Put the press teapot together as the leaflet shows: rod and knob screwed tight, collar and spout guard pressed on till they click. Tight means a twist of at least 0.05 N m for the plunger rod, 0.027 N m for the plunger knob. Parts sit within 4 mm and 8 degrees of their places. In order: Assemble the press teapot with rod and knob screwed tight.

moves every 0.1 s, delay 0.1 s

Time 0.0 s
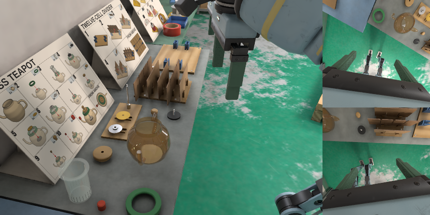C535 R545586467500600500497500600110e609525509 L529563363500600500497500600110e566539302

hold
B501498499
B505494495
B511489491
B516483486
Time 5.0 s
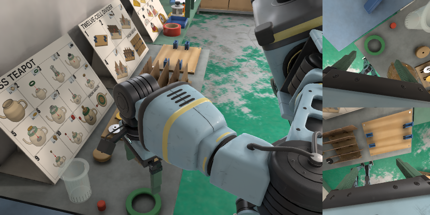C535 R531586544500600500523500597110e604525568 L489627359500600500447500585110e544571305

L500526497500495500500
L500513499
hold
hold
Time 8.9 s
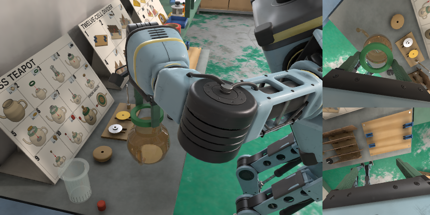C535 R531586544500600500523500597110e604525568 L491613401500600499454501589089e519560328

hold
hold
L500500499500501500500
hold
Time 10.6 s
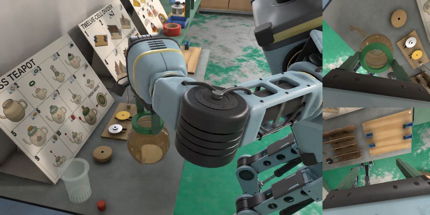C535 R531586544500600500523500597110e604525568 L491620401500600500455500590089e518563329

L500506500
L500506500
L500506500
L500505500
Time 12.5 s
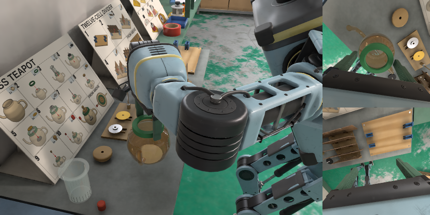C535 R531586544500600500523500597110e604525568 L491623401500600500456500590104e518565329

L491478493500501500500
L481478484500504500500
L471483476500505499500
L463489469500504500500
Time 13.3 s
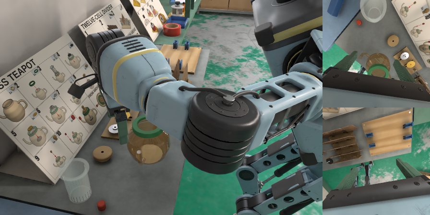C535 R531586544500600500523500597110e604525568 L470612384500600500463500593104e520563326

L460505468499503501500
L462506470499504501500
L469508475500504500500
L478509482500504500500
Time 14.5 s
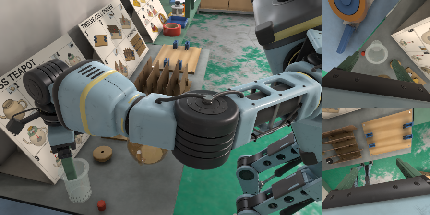C535 R531586544500600500523500597110e604525568 L447621365500600499472501596094e516567332

L501511501
L500503501
hold
hold
L500501500
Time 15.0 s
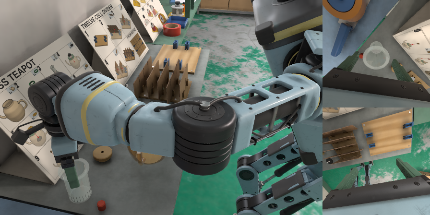C535 R531586544500600500523500597110e604525568 L447627366500600500472501596094e516570332

hold
hold
hold
L500500500500500500474
hold
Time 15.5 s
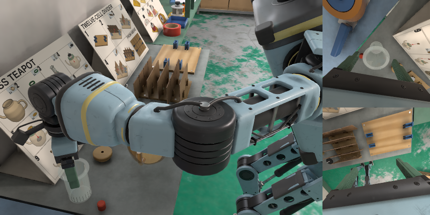C535 R531586544500600500523500597110e604525568 L447627366500600500472501596094e516570332

hold
hold
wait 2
L500497500500500500493
L500493500
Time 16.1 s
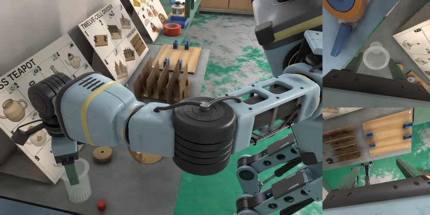C535 R531586544500600500523500597110e604525568 L447627366500600500472500596073e516570332

L501485501e502490499
L503476502500500501504
L507466505
L513460510
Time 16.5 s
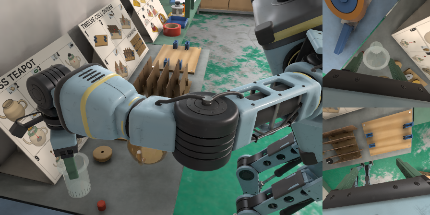C535 R531586544500600500523500597110e604525568 L447621366500600500472500596073e516566331

L519459515
L525462520
L529467523
L531471525
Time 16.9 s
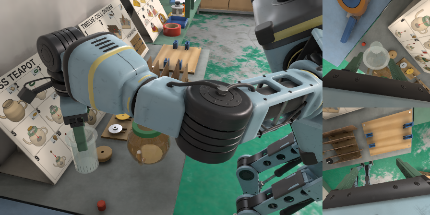C535 R531586544500600500523500597110e604525568 L455604372499600499472500596073e519560329

L533475527e504487499
L535479529e503487501
L536483530
L537486530
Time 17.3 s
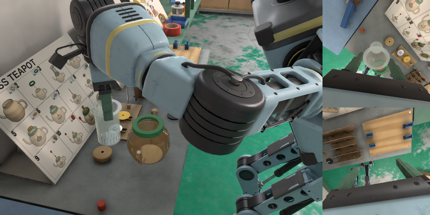C535 R531586544500600500523500597110e604525568 L470593384499600499472500596073e521555328

L537491530
L536497530
L530505525
L520512517
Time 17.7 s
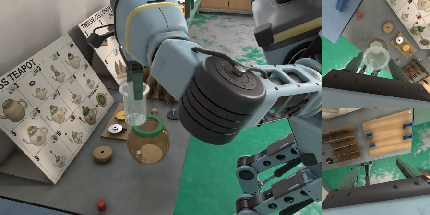C535 R531586544500600500523500597110e604525568 L486589397499600499472500596073e520552330

L510513509501500499500e499501501
hold
hold
hold
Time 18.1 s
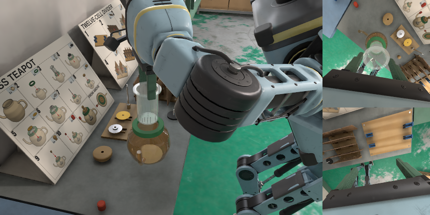C535 R531586544500600500523500597110e604525568 L491593402500600500472500596073e519552331

L500506500
L500512500
L500515500
L499516500
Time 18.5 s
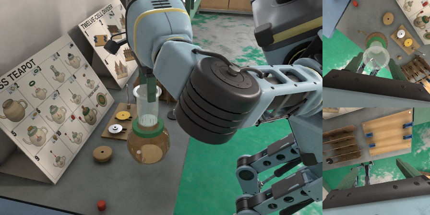C535 R531586544500600500523500597110e604525568 L491595402500600500472500596073e519554331

L500519500
L500523500
L500525500
L500526499
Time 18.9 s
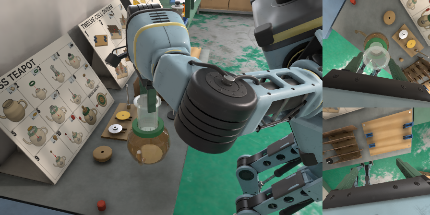C535 R531586544500600500523500597110e604525568 L491604402500600500472500596073e519558330

L500526500e500506498
L499525500e499506500
L499521500
L500517500
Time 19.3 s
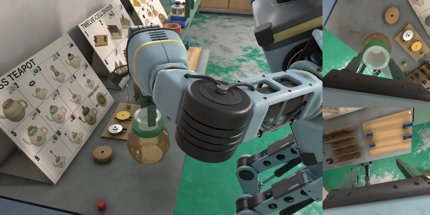C535 R531586544500600500523500597110e604525568 L491615402500600500472500596073e518561329

L500508500
hold
hold
hold
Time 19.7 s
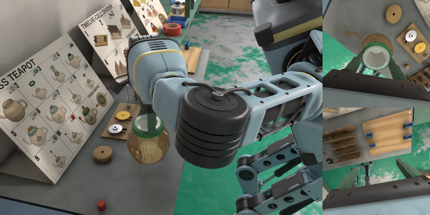C535 R531586544500600500523500597110e604525568 L491620402500600500472500596073e518563329

L500500500
L500500500500500500515
hold
hold
hold
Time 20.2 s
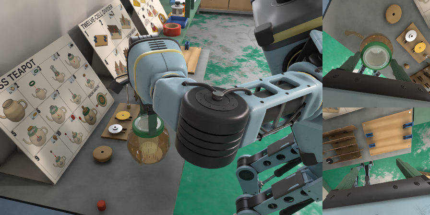C535 R531586544500600500523500597110e604525568 L491620402500600500472500596088e518563329

L500498500
L500493500
L498487505
L493483513
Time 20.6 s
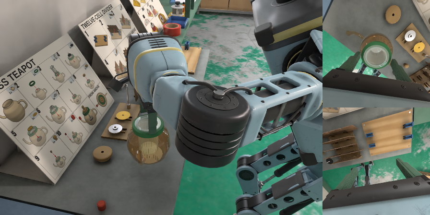C535 R531586544500600500523500597110e604525568 L491618402500600500472500596088e518563329

L487484524
L480490535
L477496541
L477502543e482496543
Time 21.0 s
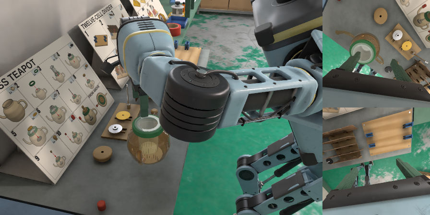C535 R531586544500600500523500597110e604525568 L484612414500600500472500596088e512560339

L478507543
L478512542
L478518540
L479525537
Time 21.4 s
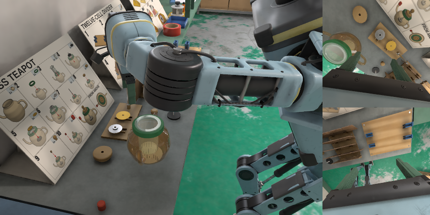C535 R531586544500600500523500597110e604526568 L474616432500600500472500596088e505560359

L482531532
L486536524
L491536515
L495530507
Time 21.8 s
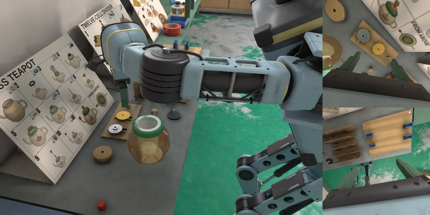C535 R531586544500600500523500597110e604526568 L467629445500600500472501596088e502567375

L498519503
L500509501
hold
hold
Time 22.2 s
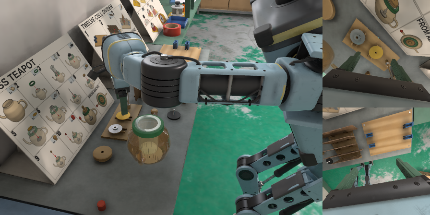C535 R531586544500600500523500597110e604526568 L467636447500600500472500596088e501572378

hold
L500513500500500500476
L500526500
L500528500e501511504
L499521500
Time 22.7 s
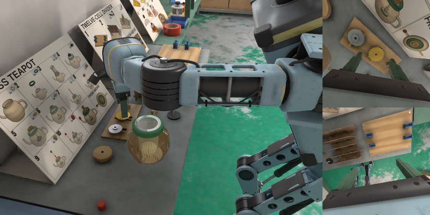C535 R531586544500600500523500597110e604526568 L467642446500600500472500596071e501575379

L500512500
hold
hold
hold
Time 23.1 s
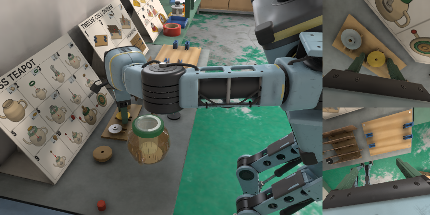C535 R531586544500600500523500597110e604525568 L467648446500600500472500596064e502577380

L500500500
L500500500500500500481
hold
hold
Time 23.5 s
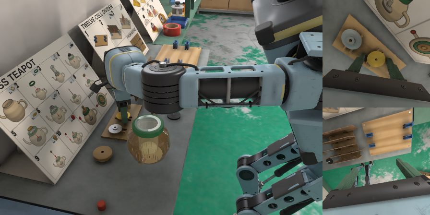C535 R531586544500600500523500597110e604525568 L466648446500600500472500596055e502577379

hold
L500497500
L500492500500500500494
L500483500500498500500
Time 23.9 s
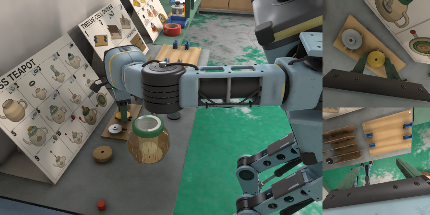C535 R531586544500600500523500597110e604525568 L466647446500600500472500596048e502577379

L501474500500495500500
L503464500500491500500
L507456500500487500500
L515454501500483499500
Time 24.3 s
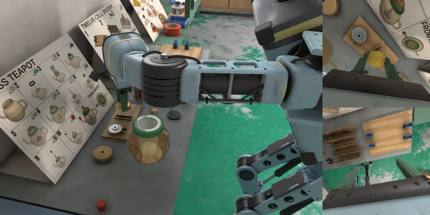C535 R531586544500600500523500597110e604525568 L467634446499600500462500592048e502572378

L523457501500480499500
L533467502499478500500
L541480503499475500500e503481491
L546495503500474499500e502487493
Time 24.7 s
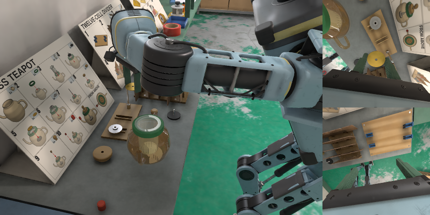C535 R531586544500600500523500597110e604525568 L479617447499600500435500576048e502562374

L547509503500474499500
L545520503500475499500
L542527503500476499500
L537532503500476500500
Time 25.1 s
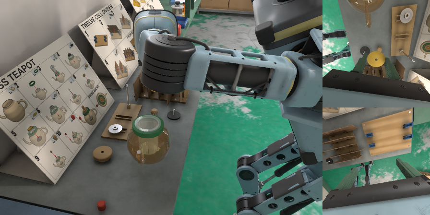C535 R531586544500600500523500597110e604525568 L499622449500600499411500546048e503559372

L530536503500476500500
L522535502500479500500e498514508
L513529501500482500500e498511505
L505518501501488500500e499508503
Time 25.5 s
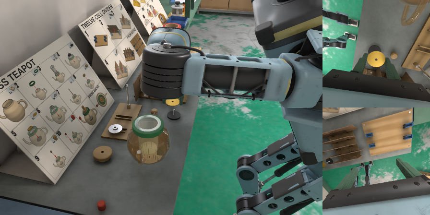C535 R531586544500600500523500597110e604525568 L511637450500600499401500514048e502565375

L501507500
L500501500500499500500
hold
hold
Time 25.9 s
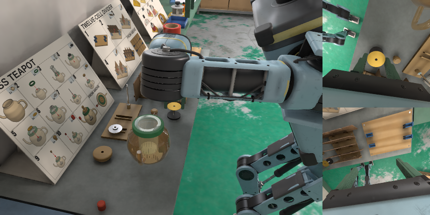C535 R531586544500600500523500597110e604525568 L512640450500600499400500506048e502567376

L499501501
L499503501
L500505501
L500506501
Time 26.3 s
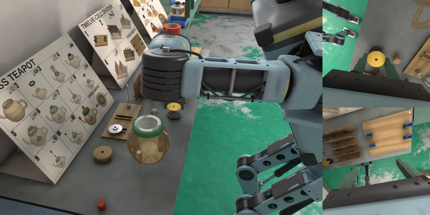C535 R531586544500600500523500597110e604525568 L512641450500600499400500506048e502567376

L500506500
L501506500
L501506500
L500506500
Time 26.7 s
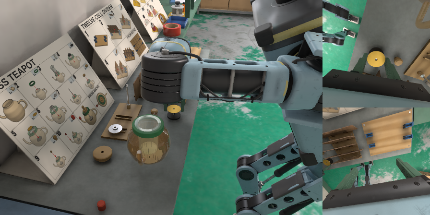C535 R531586544500600500523500597110e604525568 L512644450500600499400500506048e502569376

L499505500
L500505500
L500506499
L500506499
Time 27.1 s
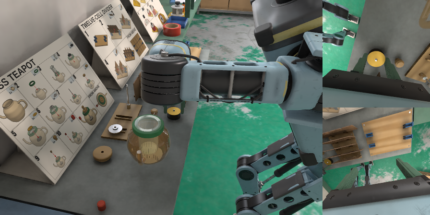C535 R531586544500600500523500597110e604525568 L512646450500600499400500506048e501570377

L500505500
L500503500
hold
hold
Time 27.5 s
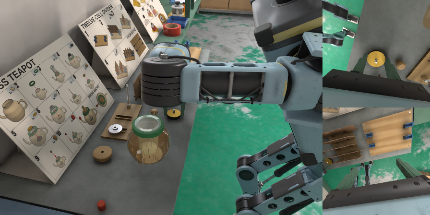C535 R531586544500600500523500597110e604525568 L512648450500600499400500506048e501572377

L500500500500500500515
L500500500500500500514
hold
hold
L500498500
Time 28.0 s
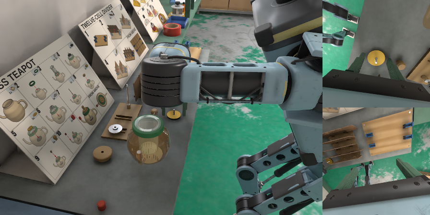C535 R531586544500600500523500597110e604525568 L512648450500600499400500506062e501572377

L500493500
L497488499
L489482496
L479478491
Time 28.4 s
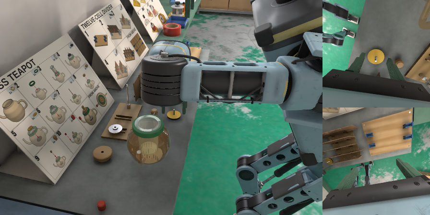C535 R531586544500600500523500597110e604525568 L511645450500600499400500506062e502570376

L466478485
L457482481
L454486479e503492481
L453488479
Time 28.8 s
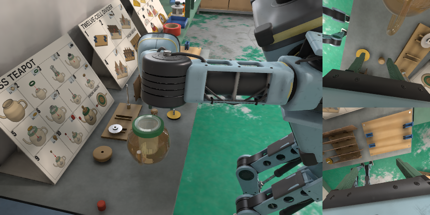C535 R531586544500600500523500597110e604525568 L498636444500600499400500506062e502566368

L453491479
L453493480
L454496480
L457501481
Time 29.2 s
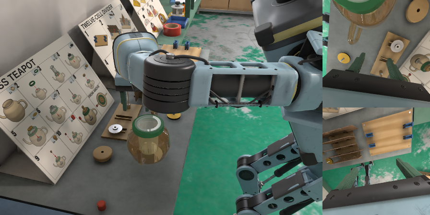C535 R531586544500600500523500597110e604525568 L477632434501600500400501506062e503565363

L467507485
L479509491
L490506496
hold
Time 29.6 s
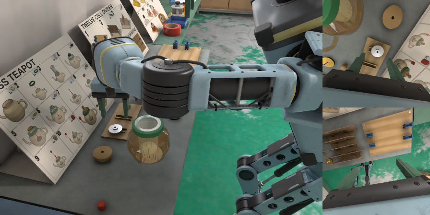C535 R531586544500600500523500597110e604525568 L462634428501600500400501506062e503568363

hold
L500502500500500500470
L500513500
L502524501
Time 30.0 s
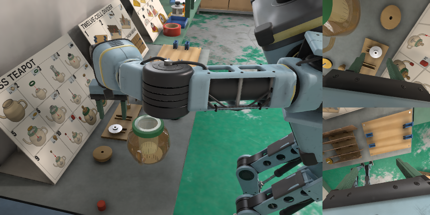C535 R531586544500600500523500597110e604525568 L462635428500600500400501506054e503568364

L502525501
L501521500
L500512500
hold
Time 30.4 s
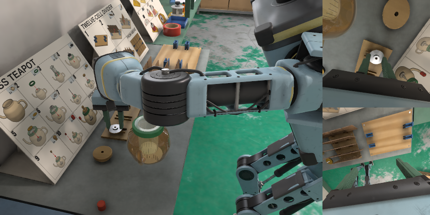C535 R531586544500600500523500597110e604525568 L462646428501600499400501506032e503573364

hold
L500499500500500501480
hold
hold
hold
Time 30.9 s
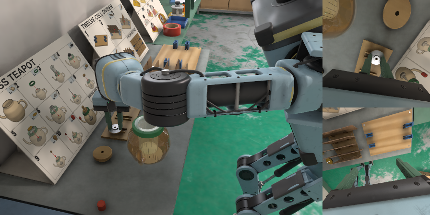C535 R531586544500600500523500597110e604525568 L462645428500600499400500506017e503574364

L500499500500500500492
L499495500
L501489501500499500500e500491500
L510483504500494500500
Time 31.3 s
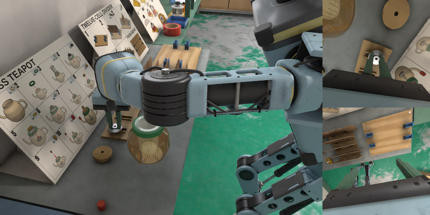C535 R531586544500600500523500597110e604525568 L462644428500600500400500506017e503573364

L521480509500489500500
L533483515500487499500
L542488519500488499500
L547493521500489500500
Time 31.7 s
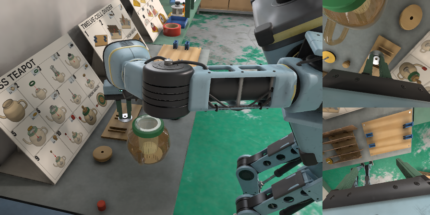C535 R531586544500600500523500597110e604525568 L473637433500600500400500490017e503568363

L547495522500490500500
L546498522500491499500e499493512
L546500521500490499500e499492515
L545503520500489500500
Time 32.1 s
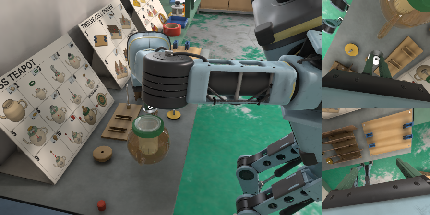C535 R531586544500600500523500597110e604525568 L494635442500600500403500475017e503565366

L542505519500489500500
L533507515501489499500
L522509511501489500500
L512507505500493500500
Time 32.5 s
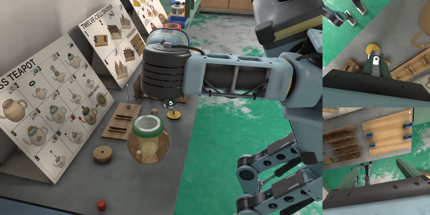C535 R531586544500600500523500597110e604524568 L510637450500600500409500459017e502564374

hold
hold
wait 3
L500502500
L500504500
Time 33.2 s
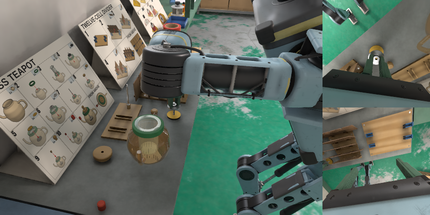C535 R531586544500600500523500597110e604524568 L512638450500600500410500456017e502565376

L500506499
L500506499
L501506499
L501505500
